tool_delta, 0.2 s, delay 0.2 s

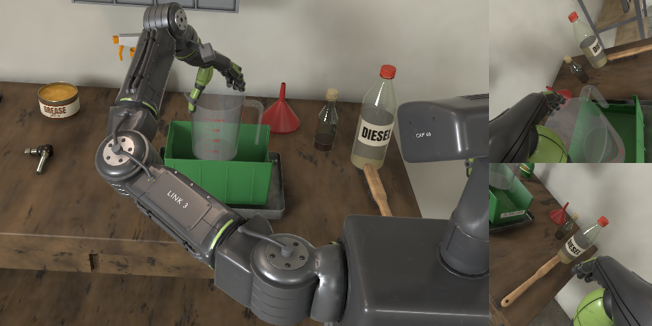R 439 632 888, 0 100 0, -33 0 94, 96, tips 15 -12 123, 21 106 124, 4 106 125, -13 107 122, -28 104 102. L -26 637 1051, 2 100 0, -76 1 -66, 96, tips 15 10 123, 21 -119 116, 4 -117 119, -13 -112 118, -28 -111 97. Camera 876, 4 61 79, 100 -6 0

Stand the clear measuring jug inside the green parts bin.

R500500500t500500500 L500501569500500500500t500468504i498516506m501511503r502505502l500501500
